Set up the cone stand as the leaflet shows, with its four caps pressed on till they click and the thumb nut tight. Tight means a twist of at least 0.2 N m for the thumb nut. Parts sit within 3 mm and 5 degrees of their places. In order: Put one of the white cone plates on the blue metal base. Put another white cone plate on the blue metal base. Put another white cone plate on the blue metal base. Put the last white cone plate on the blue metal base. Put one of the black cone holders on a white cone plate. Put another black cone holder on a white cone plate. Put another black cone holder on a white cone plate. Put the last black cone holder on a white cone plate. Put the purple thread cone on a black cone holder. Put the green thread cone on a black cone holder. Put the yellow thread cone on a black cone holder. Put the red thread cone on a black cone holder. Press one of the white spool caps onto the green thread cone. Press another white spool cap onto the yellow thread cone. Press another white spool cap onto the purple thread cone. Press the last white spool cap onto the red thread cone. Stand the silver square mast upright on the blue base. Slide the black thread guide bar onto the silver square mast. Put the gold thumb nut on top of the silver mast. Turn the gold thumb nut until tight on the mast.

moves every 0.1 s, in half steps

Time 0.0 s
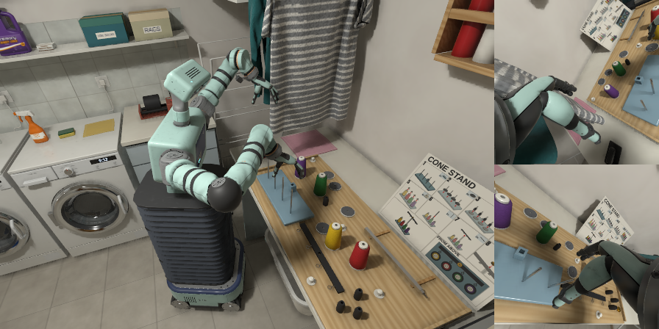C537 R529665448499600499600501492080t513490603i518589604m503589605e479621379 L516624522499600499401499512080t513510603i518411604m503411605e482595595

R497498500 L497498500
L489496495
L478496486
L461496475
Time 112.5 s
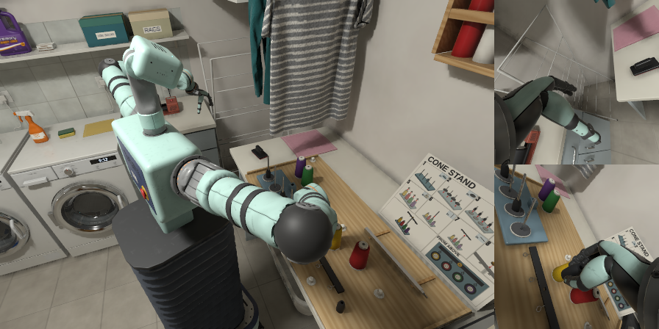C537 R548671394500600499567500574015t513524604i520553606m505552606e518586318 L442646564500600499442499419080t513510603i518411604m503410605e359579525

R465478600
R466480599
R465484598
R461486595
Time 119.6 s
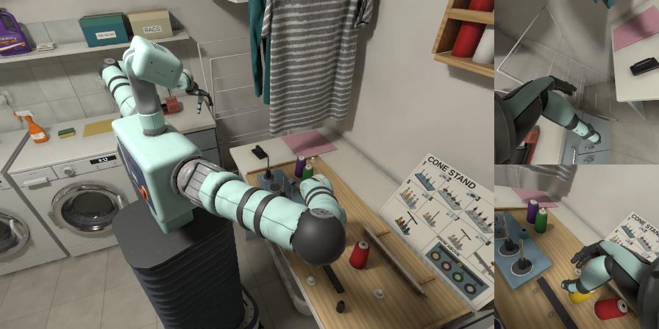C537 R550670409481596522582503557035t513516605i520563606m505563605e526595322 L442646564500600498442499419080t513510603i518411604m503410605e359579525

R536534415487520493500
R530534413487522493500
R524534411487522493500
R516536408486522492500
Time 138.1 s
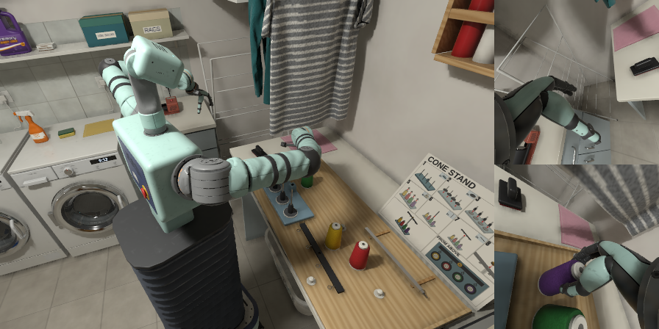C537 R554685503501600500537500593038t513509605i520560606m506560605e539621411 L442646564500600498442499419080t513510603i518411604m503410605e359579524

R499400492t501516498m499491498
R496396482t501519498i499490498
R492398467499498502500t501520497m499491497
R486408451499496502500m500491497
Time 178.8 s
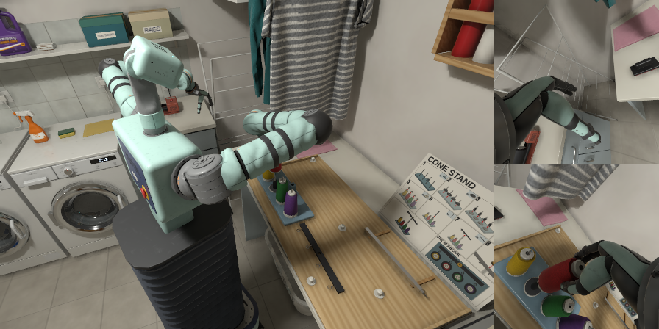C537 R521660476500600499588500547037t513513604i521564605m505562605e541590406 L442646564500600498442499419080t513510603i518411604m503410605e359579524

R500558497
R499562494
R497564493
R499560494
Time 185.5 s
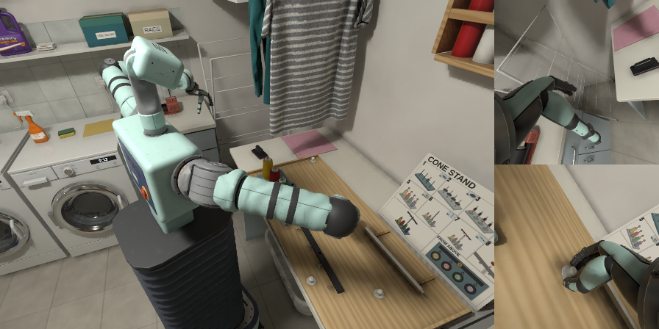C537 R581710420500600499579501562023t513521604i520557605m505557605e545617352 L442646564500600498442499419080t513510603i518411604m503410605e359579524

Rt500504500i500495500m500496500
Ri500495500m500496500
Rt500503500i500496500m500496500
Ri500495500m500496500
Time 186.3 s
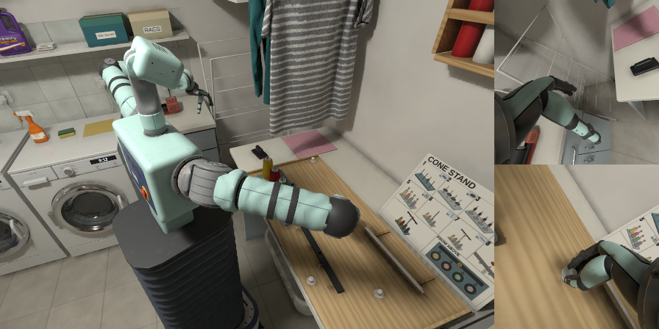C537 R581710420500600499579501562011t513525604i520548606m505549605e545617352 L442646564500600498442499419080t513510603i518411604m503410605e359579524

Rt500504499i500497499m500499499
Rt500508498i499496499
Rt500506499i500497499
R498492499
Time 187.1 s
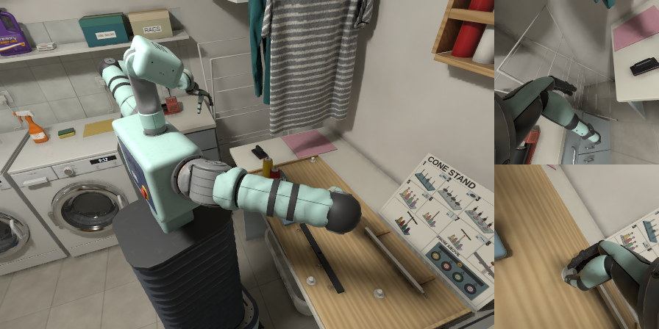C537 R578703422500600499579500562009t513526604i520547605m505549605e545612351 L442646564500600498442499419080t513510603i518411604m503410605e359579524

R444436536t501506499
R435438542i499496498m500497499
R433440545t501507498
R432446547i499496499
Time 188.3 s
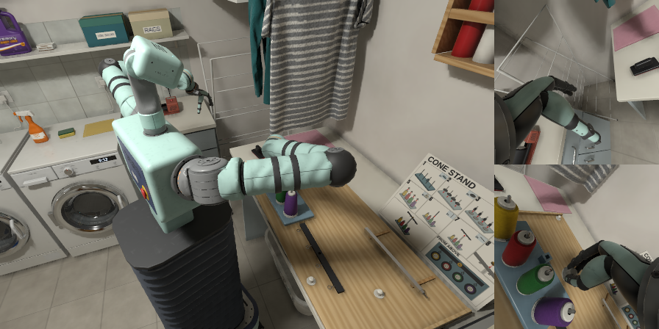C537 R533670454500600499579500561008t513527604i520547605m505549605e549601376 L442646564500600499442499419080t513510603i518411604m503410605e359579524

R457494529e497494552
R475502514
R490502503
hold
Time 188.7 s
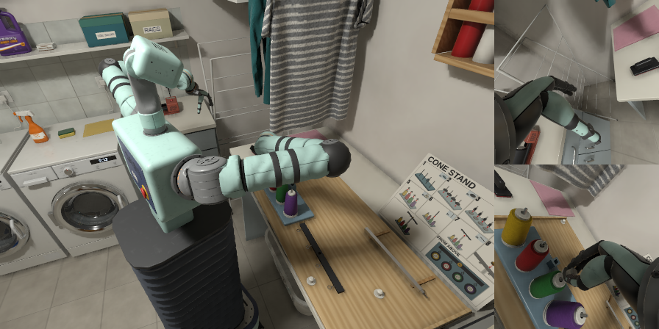C537 R527670458500600499579501561008t513527604i520547605m505549605e549600384 L442646564500600498442499419080t513510603i518411604m503410605e359579524

hold
hold
R496500495
R495504494
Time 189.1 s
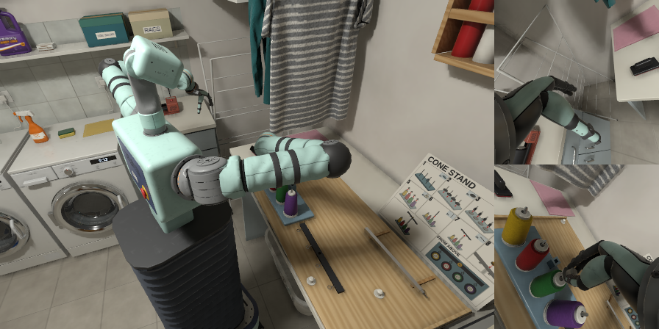C537 R527671458500600499579501561008t513527604i520547605m505549605e549601384 L442646564500600498442499419080t513510603i518411604m503410605e359579524

R496506495
R499506494
R499506494
R498508496
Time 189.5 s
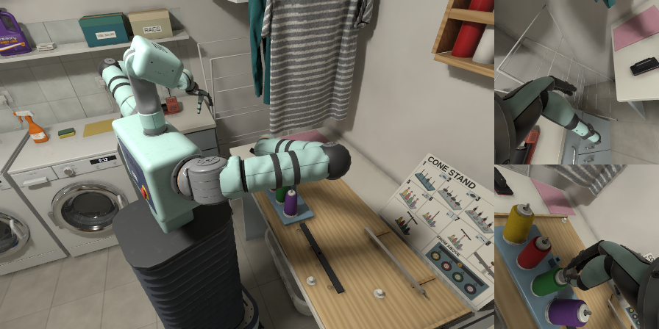C537 R527672458500600499579501561008t513527604i520547605m505549605e549602384 L442646564500600498442499419080t513510603i518411604m503410605e359579524

R498508499
R498508499
hold
Rt501505499m500498499
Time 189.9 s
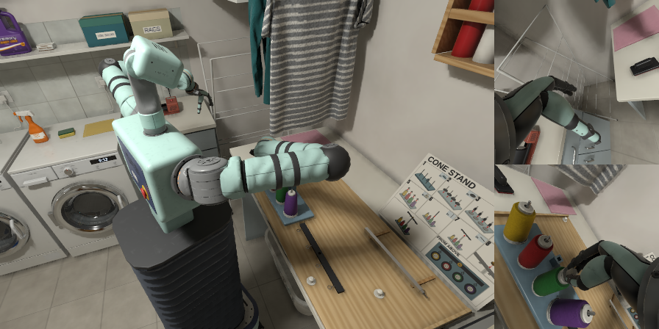C537 R526674458500600499579501562008t513527604i520547605m505549605e549604385 L442646564500600498442499419080t513510603i518411604m503410605e359579524

R500498497t501503499
hold
Rm500499500
R500502497t501504499
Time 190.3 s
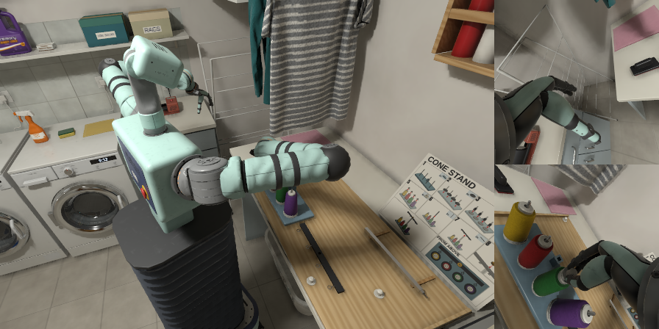C537 R527674458500600499579501562009t513526604i520547605m505549605e549604385 L442646564500600498442499419080t513510603i518411604m503410605e359579524

R500506497
R498508499
R498510499t501505499
R498512496t501506499
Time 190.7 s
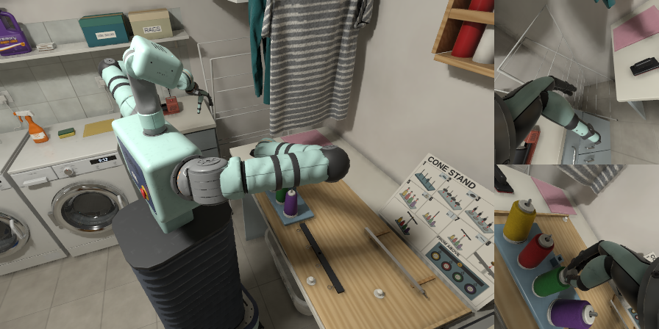C537 R527676458500600499579500562008t513526604i520546605m505549605e549605385 L442646564500600499442499419080t513510603i518411604m503410605e359579524

R498512496t501507499m500498500
Rm500498499
Rt501507498m500497499
R498506496
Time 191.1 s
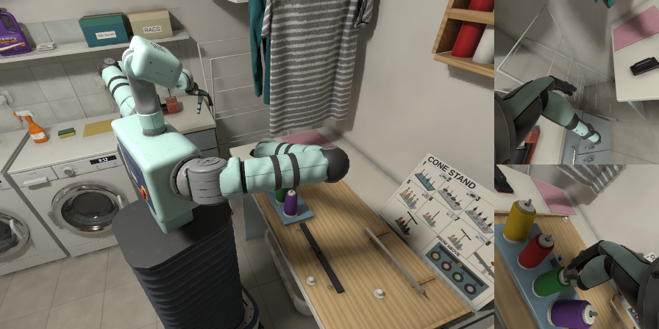C537 R527676458500600500579500561008t513527604i520546605m505548605e549605385 L442646564500600498442499419080t513510603i518411604m503410605e359579525

R496500495
R498496496
R498492496
hold
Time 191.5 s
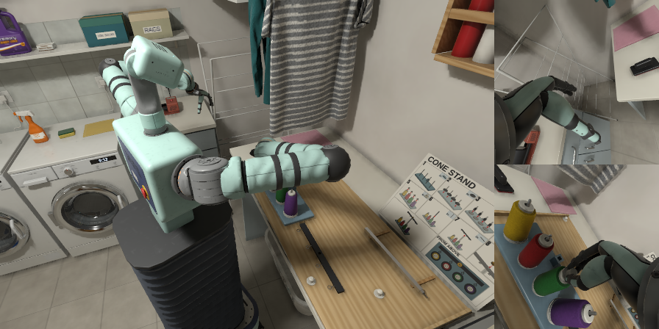C537 R527675458500600499579501561008t513527604i520547605m505549605e549604385 L442646564500600498442499419080t513510603i518411604m503410605e359579524

Rt500505499
Rt501506498
hold
Rt500505499i499497499m500497499
Rt500501500i500499500m500499500
Rt500499500i500501500m500501500
Rt500499500i500501500m500501500
Rt500498500i500502500m500502500
Rt500497500i500502500m500502500
Rt500494500i500507499m500507499
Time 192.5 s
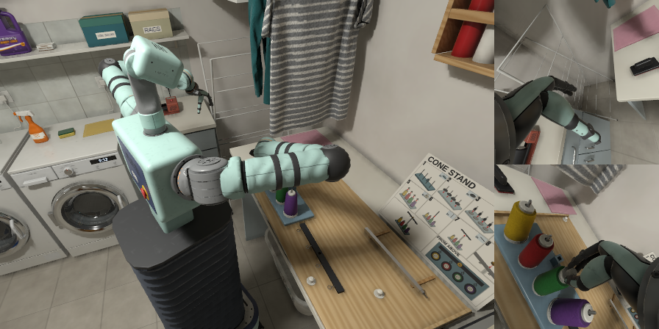C537 R526675457500600499579501562013t513525604i520549606m505552606e549604385 L442646564500600498442499419080t513510603i518411604m503410605e359579524

Rt500494500i500510499m500509499
Rt500497500m500506499
Rt500499500i500505500
R500494497
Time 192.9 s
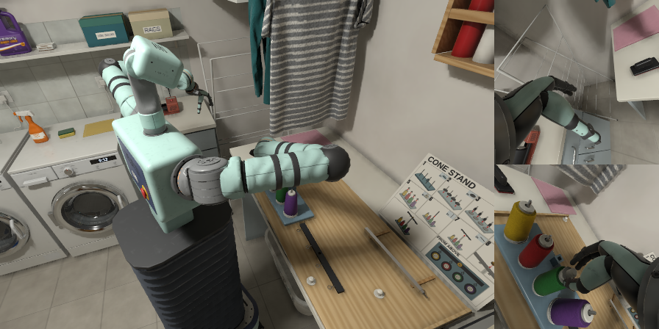C537 R526675458500600499579501562027t512520604i520559605m505559605e549604385 L442646564500600498442499419080t513510603i518411604m503410605e359579524

R495474497
R488458496
R462464498
R436478501
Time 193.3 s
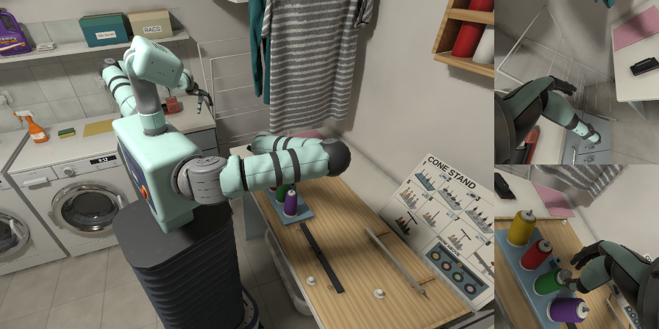C537 R522668457500600499579501561027t512520604i520559605m505559605e548600386 L442646564500600498442499419080t513510603i518411604m503410605e359579524

R420490505
R419500506
R436512503
R456520500
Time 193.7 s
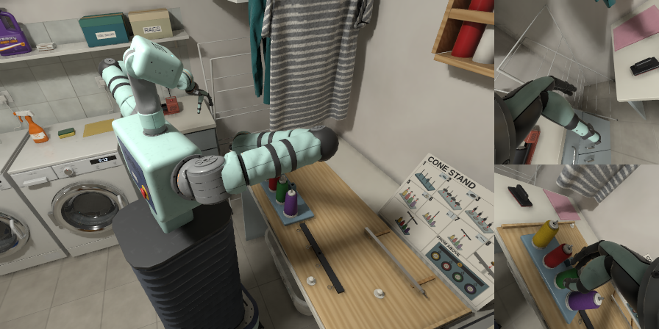C537 R506669459500600499579500561027t512520604i520559605m505559605e545599401 L442646565500600498442499419080t513510603i518411604m503410605e359579524

R478514496
hold
hold
hold
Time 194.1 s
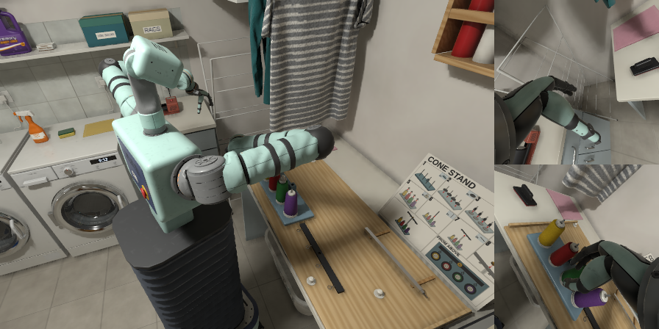C537 R503671459500600499579501562027t512520604i520559605m505559605e544601404 L442646564500600498442499419080t513510603i518411604m503410605e359579524

B500501502
B503509511
B508523528
B511536544
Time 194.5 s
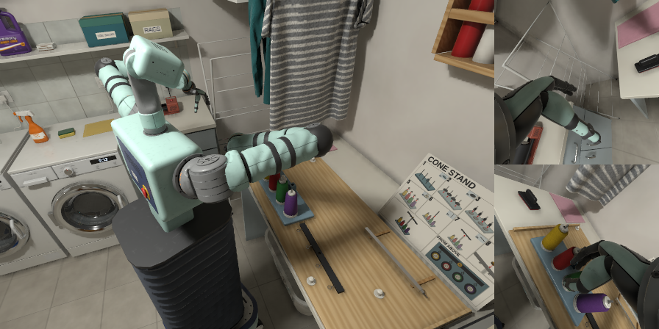C537 R501671465499600500576500565027t512520604i520559605m505559605e543601413 L435645567500600499445499416080t513510603i518411604m503410605e353579526

B513542552
B513541550
B510533540
B506519522
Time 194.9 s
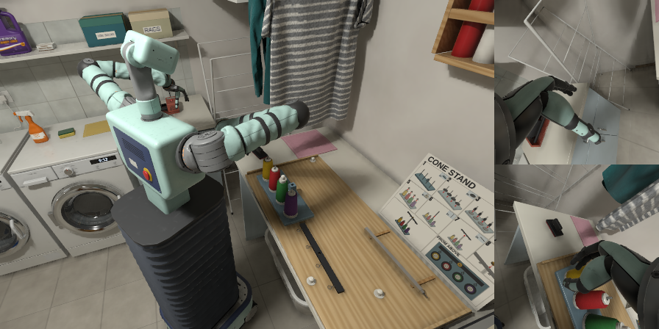C537 R485671496501600498566501575027t512520604i520559605m505559605e535601446 L404648588501600497458498409080t513510603i518411604m503410605e332579530

hold
hold
hold
hold
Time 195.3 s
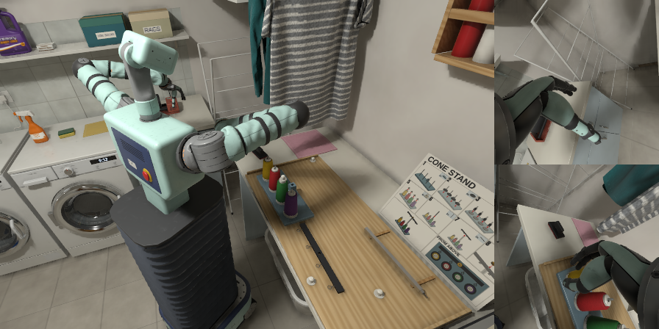C537 R486671493500600500565500576027t512520604i520559605m505559605e535601447 L404645584500600499459500409080t513510603i518411604m503410605e330579530

hold
hold
hold
R500496493
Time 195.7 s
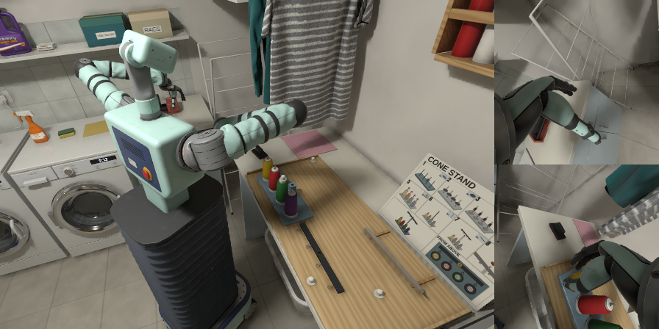C537 R484671496500600499565501576027t512520604i520559605m505559605e535601449 L403647587501600498459498409080t513510603i518411604m503410605e330579531

hold
hold
R501504498 L501504498
R498518503e497514508 L498522503e506512502
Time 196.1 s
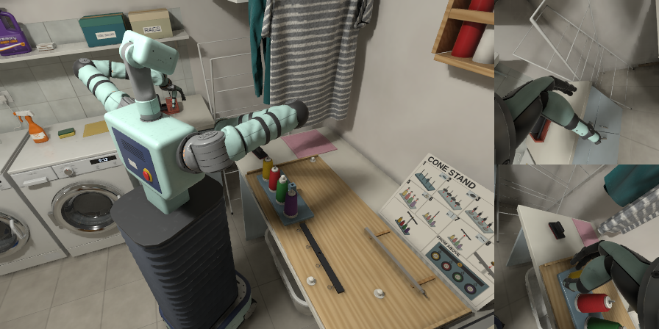C537 R485671494500600499565501576027t512520604i520559605m505559605e535601448 L404646585500600499459499409080t513510603i518411604m503410605e330579531

R496534502e499526512 L498536503e508520499
R498546499e502538511 L498546499e511528498
R502544497e502538511 L501542496500500500500e511524498
R502536494500500500500e502532511 L502534494e512518497
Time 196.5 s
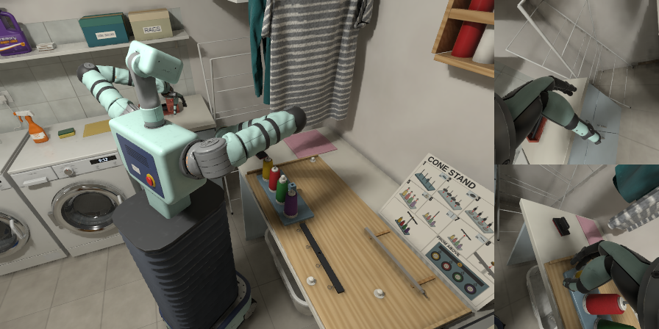C537 R484682495500600499565501576027t512520604i520559605m505559605e535609451 L403657586500600498459498409080t513510603i518411604m503410605e332585531

R501530496e501526513 L502528494e515514493
R500522497e500518514 L499520494e517506487
Re497502510 Le515494486
hold
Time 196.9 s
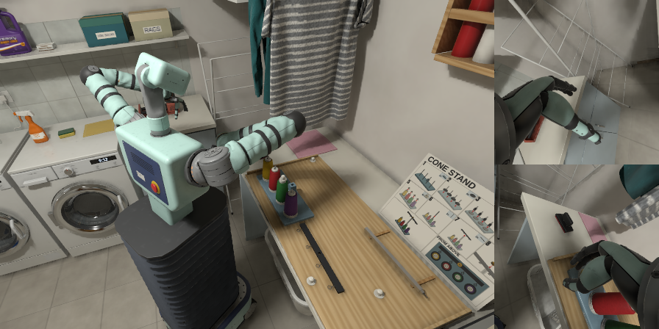C537 R484687495500600499565501576027t512520604i520559605m505559605e535612453 L403662586500600498459499409080t513510603i518411604m503410605e336585528

R498496496
hold
hold
R505476496
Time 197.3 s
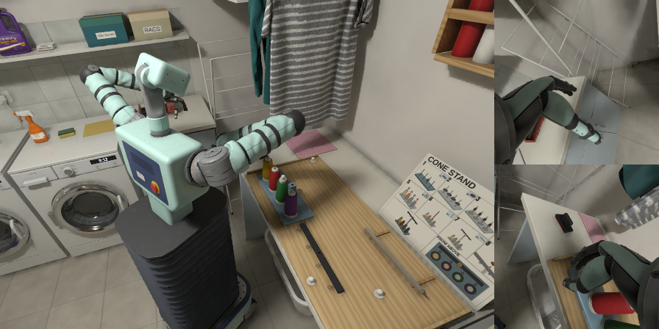C537 R484686495500600499565501576027t512520604i520559605m505559605e535612454 L403662586500600498459499409080t513510603i518411604m503410605e336585528

R512450497
R527434497500504500500
R547428497500506500500
R571440497500510500500
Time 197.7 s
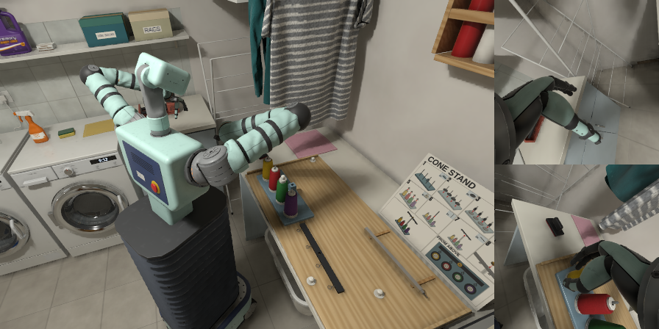C537 R490673495500600499567501574027t512520604i520559605m505559605e538601444 L403662586500600498459498409080t513510603i518411604m503410605e336585528

R590458498501512498500
R602474499501512498500
R606488500500514500500
R605498504500516500500
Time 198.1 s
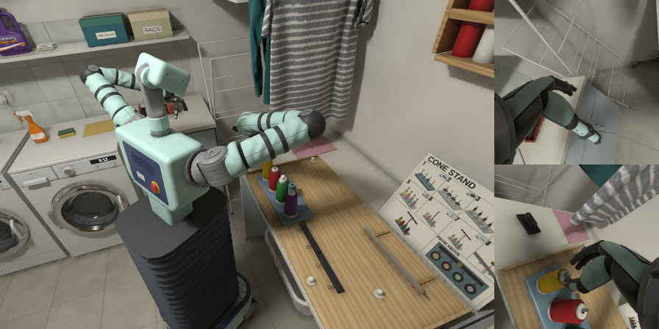C537 R512667495499600499574501567027t512520604i520559605m505559605e544601426 L403662586500600498459499409080t513510603i518411604m503410605e336585528

R603500507501516498500
R601500513501516498500
R598500521501518498500
R596498527501518498500
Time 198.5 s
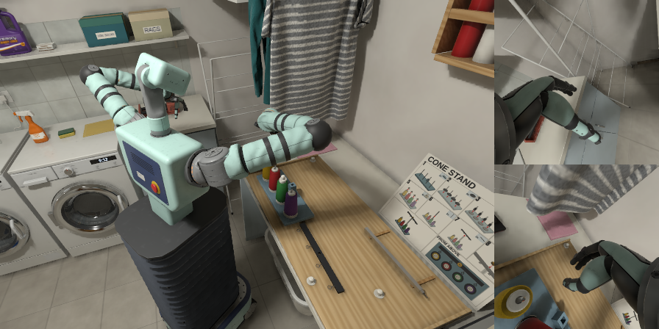C537 R535668499499600499582501557027t512520604i520559605m505559605e547604419 L403662586500600498459499409080t513510603i518411604m503410605e336585528

R596498534501516498500
R593500542501516498500
R589500547501516498500
R583506552501514498500
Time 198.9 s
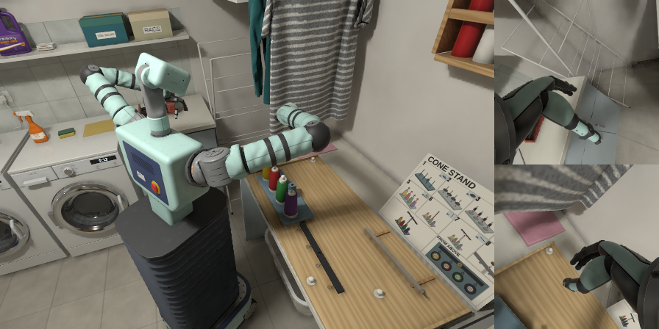C537 R556668508499600499589502546027t512520604i520559605m505559605e547608424 L403662586500600498459499409080t513510603i518411604m503410605e336585528

R578518553502514497500
R572538551502514497500
R562556547502512497500
R548574537502510497500
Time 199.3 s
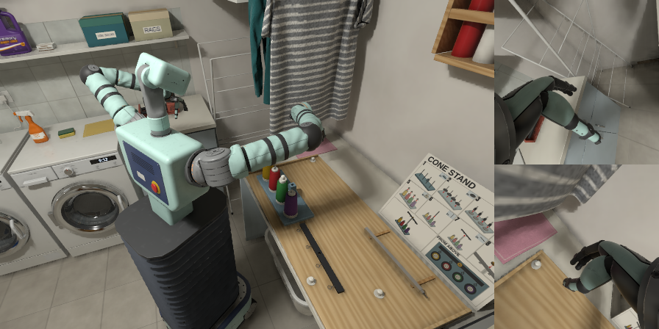C537 R573676520499600499593502537027t512520604i520559605m505559605e544617437 L403662586500600498459499409080t513510603i518411604m503410605e336585528

R531586525502508497500e479558549
R516594516e479558539
R504594508e481558530
R498578503501500498500
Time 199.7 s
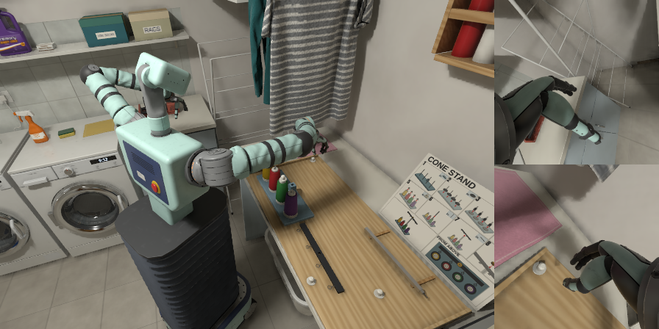C537 R578697524500600499594501534027t512520604i520559605m505559605e540629446 L403662586500600498459499409080t513510603i518411604m503410605e336585528

R494556501
R496528499
R498508499
hold
